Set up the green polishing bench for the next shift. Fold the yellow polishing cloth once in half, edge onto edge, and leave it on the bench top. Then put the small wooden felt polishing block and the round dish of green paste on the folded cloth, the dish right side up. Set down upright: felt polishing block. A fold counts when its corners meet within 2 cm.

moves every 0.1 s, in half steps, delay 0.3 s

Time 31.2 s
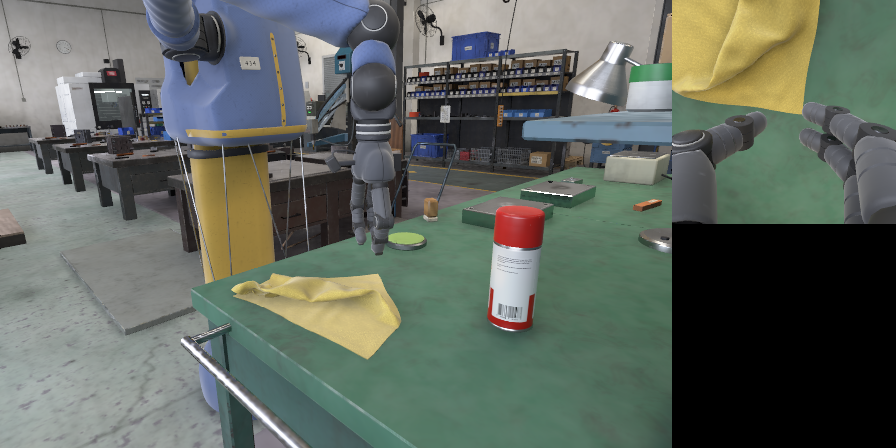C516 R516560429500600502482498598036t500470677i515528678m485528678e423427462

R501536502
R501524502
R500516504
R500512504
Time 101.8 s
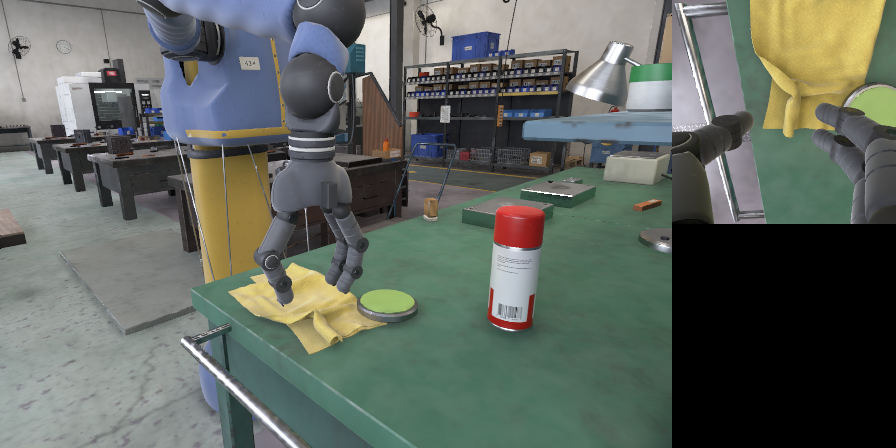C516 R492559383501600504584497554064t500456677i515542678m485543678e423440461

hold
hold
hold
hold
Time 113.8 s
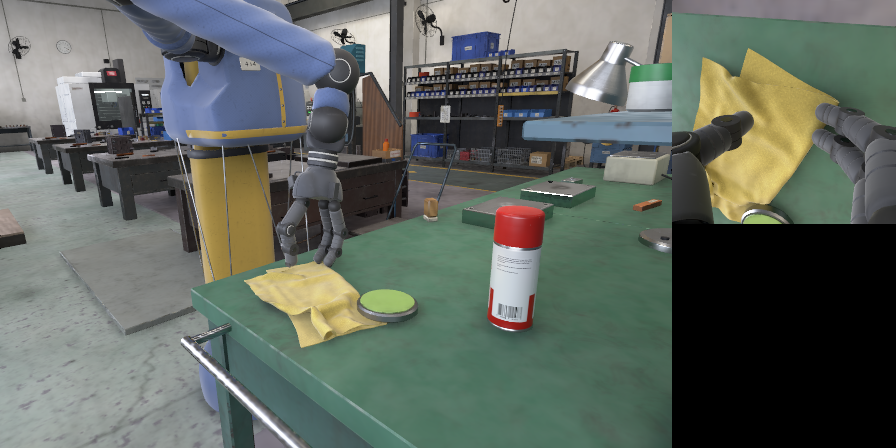C516 R485569443483597483570524567064t500456677i515542678m485543678e406434457

R512444427502508499500e514462507
R513478411502514499500e521500504
R514500402501516497500e525520502
R514502402501514497500e528522503
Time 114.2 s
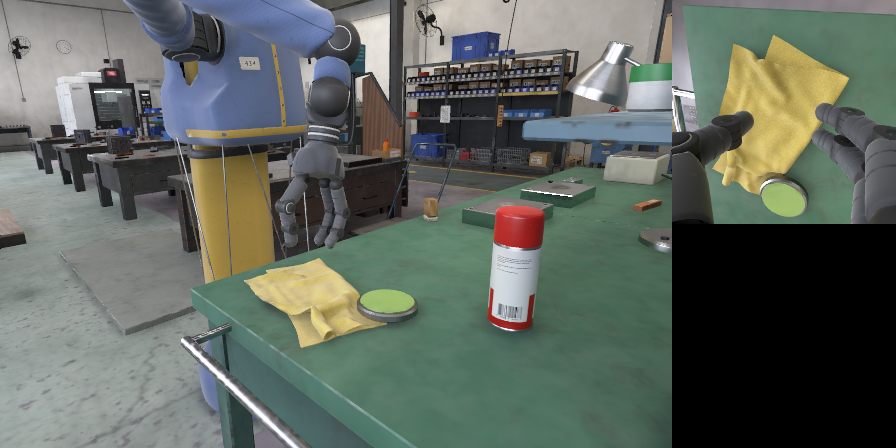C516 R487555433483597484571523566064t500456677i515542678m485543678e406422459

R512500403501512497500
R513500405500512496500
R513500405498512496500
R513500405498512496500
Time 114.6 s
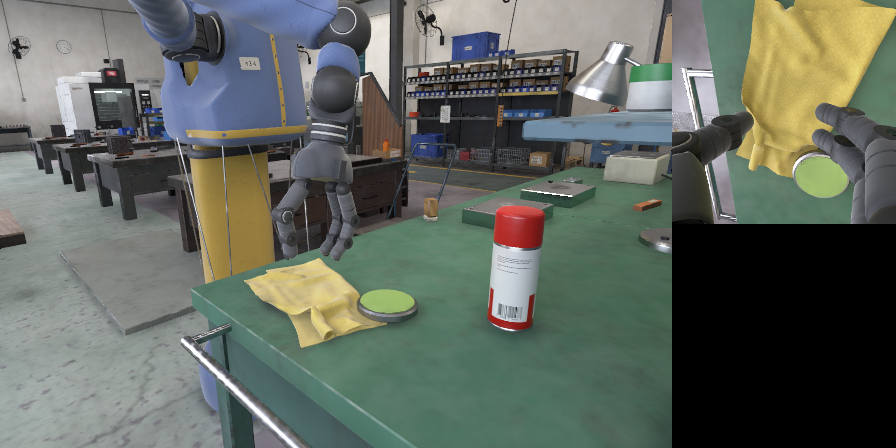C516 R489556411483598488579521558064t500456677i515542678m485543678e413426459

R513502411498512496500
R513506420498512496500
R508516444499508498500
R505526467
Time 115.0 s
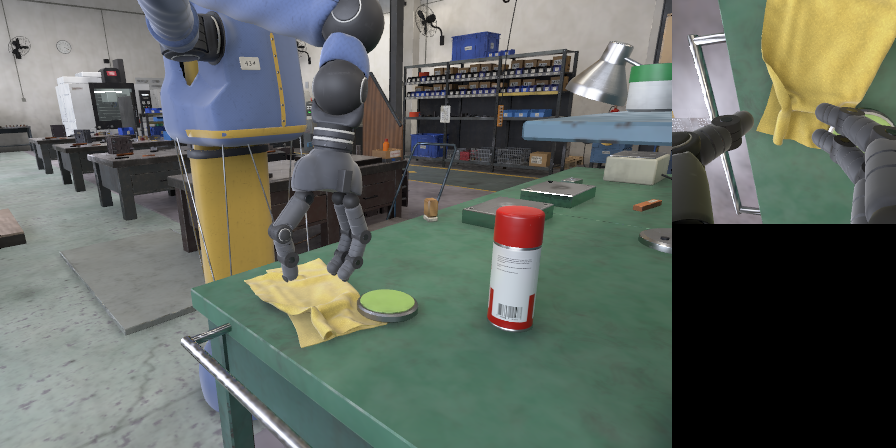C516 R492557391485598491584518551064t500456677i515542678m485543678e424433461

R502532484
R500532496
R499518503
hold
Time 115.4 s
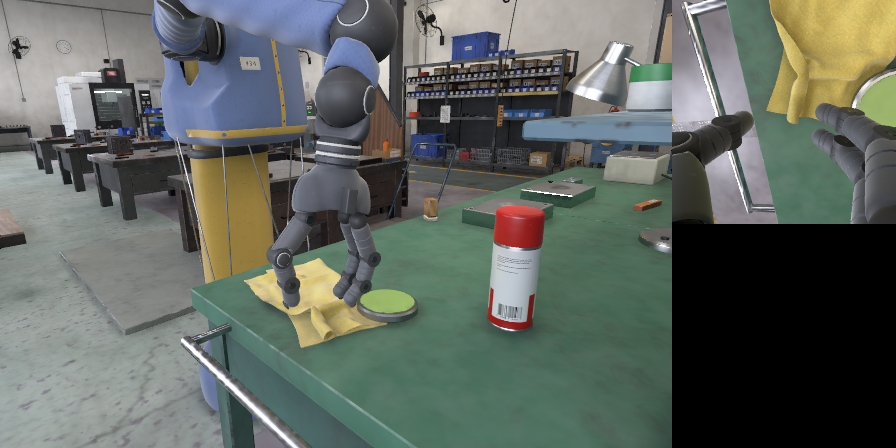C516 R493563381485599492586517548064t500456677i515542678m485543678e434442464

hold
hold
R500498504
hold
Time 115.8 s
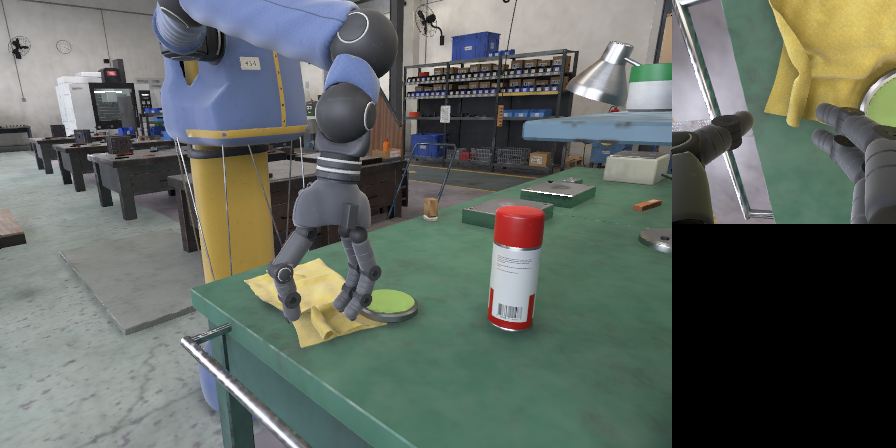C516 R493566381485598491586517548064t500456677i515542678m485543678e434444464

R497504508
R491514510
R487520510
R487516506
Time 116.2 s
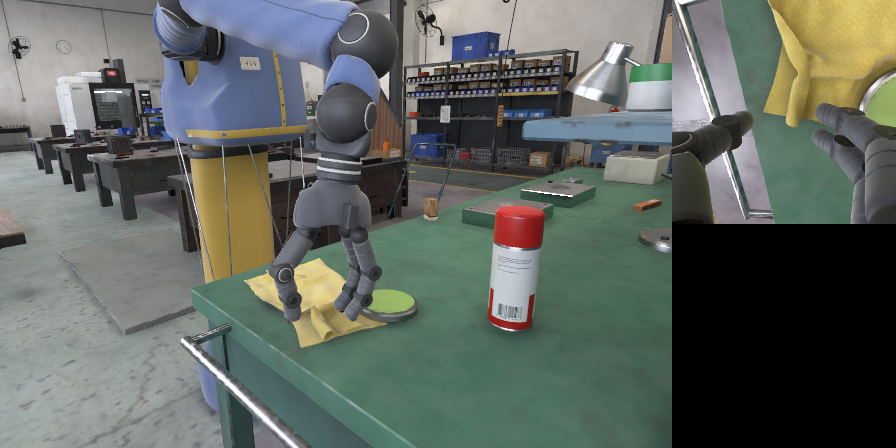C516 R493566381485598491586517548064t500456677i515542678m485543678e434444464

R486510502
R484504498
R481498495
R480496494
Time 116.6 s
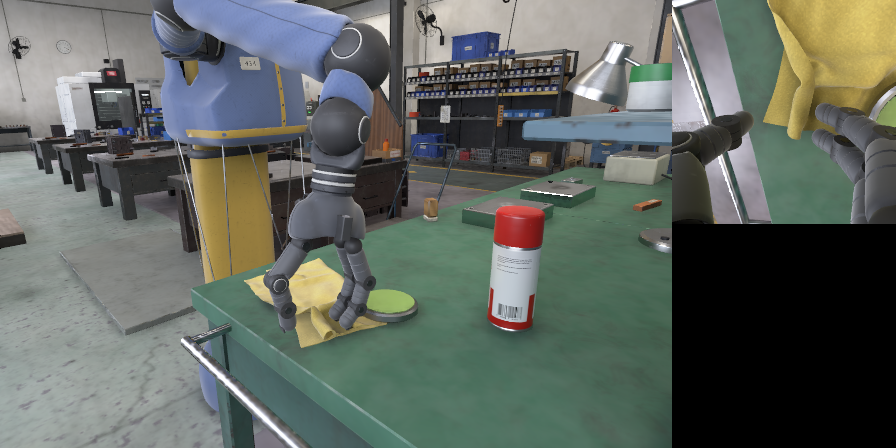C516 R490571382485598491586517548064t500456677i515542678m485543678e432446464

R480496494
R480496494
R480496494
R479496492
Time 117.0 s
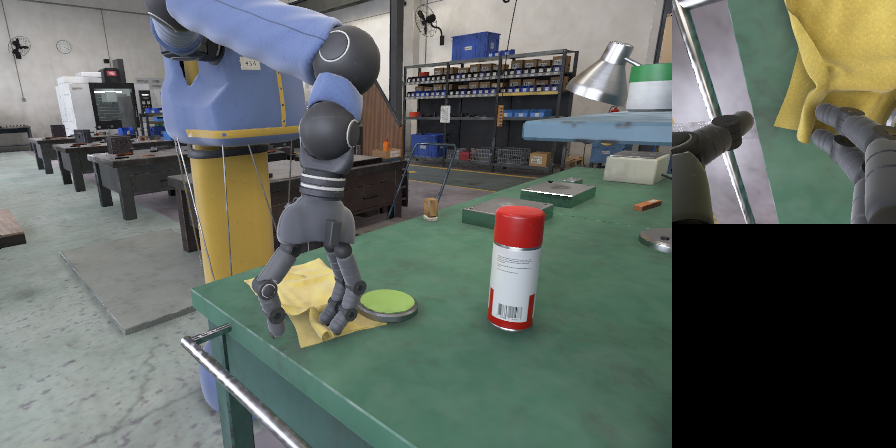C516 R486571380485599491586517548064t500456677i515542678m485543678e429446463

R479496492
R482496493
R486496497
hold
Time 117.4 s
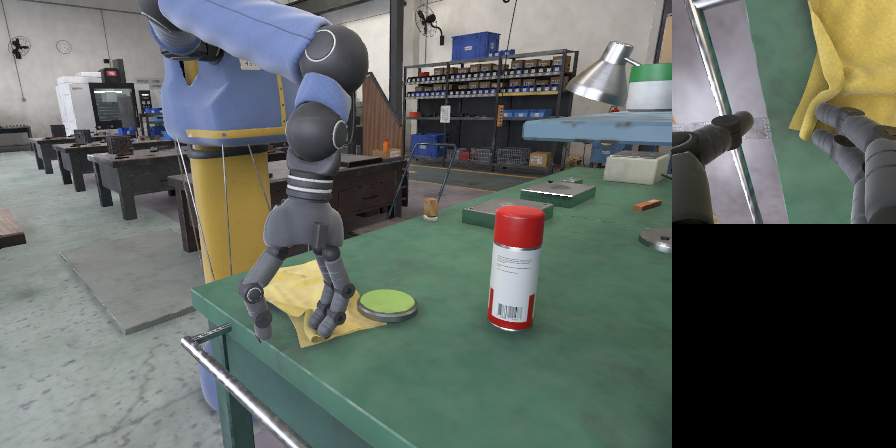C516 R482571377485598491586517548064t500456677i515542678m485543678e426446462

hold
hold
R499496503
hold
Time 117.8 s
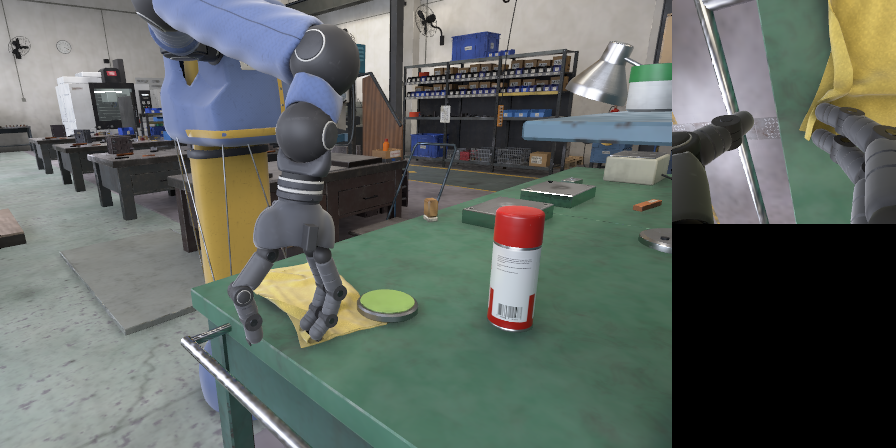C516 R480571377485599491586517548064t500456677i515542678m485543678e425446461

hold
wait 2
R499494507
hold
R498496505
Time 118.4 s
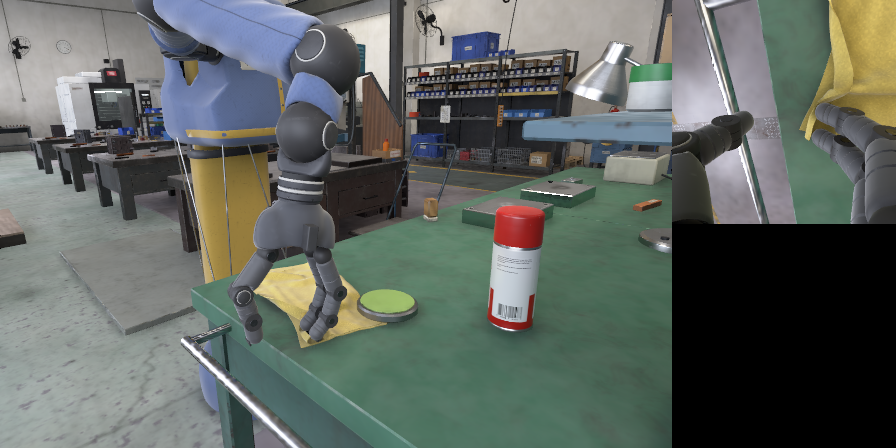C516 R480571376485598491586517548064t500456677i515542678m485543678e425446461

hold
hold
R492496501
R484496498
R479496496
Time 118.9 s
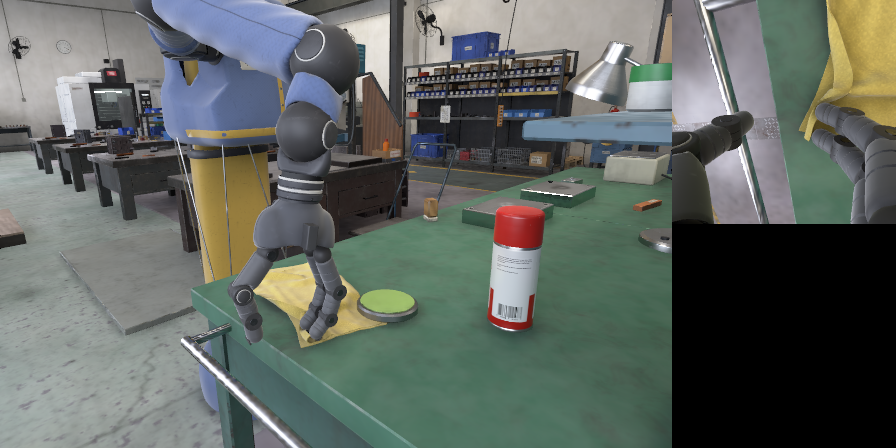C516 R480571377485598491586517548064t500456677i515542678m485543678e425446461

R479496496
R479494496
R479494496
R481490497
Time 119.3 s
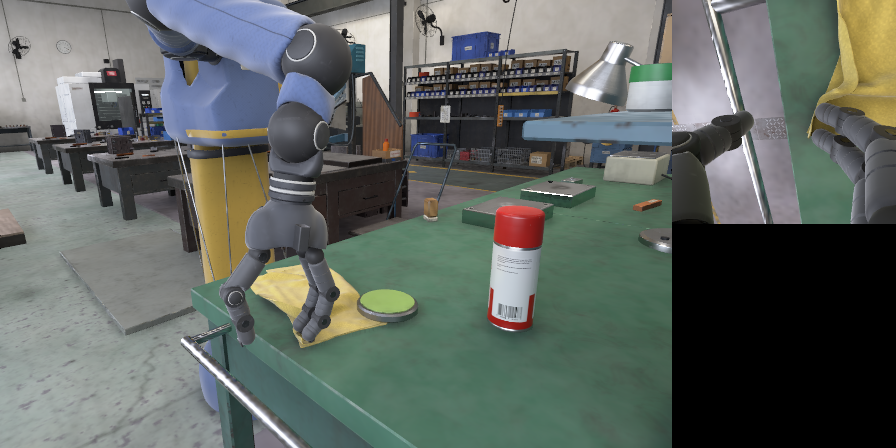C516 R476571375485598491586517548064t500456677i515542678m485543678e422445460

R484484498
R492470501
R499462507
R516462521
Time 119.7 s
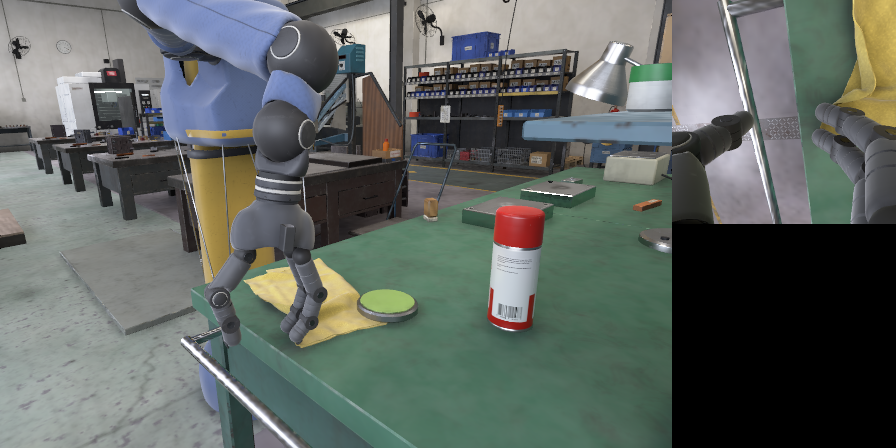C516 R473569374485598491586517548064t500456677i515542678m485543678e418444460

R531466535
R540470541e527486508
R540474541
R538476536
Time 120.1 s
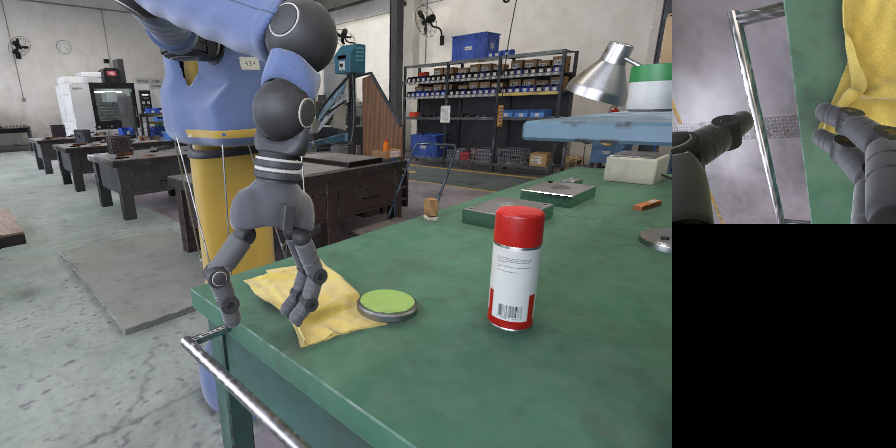C516 R476562377485599491586517548064t500456677i515542678m485543678e417439459

R529482531
R515488520
hold
hold
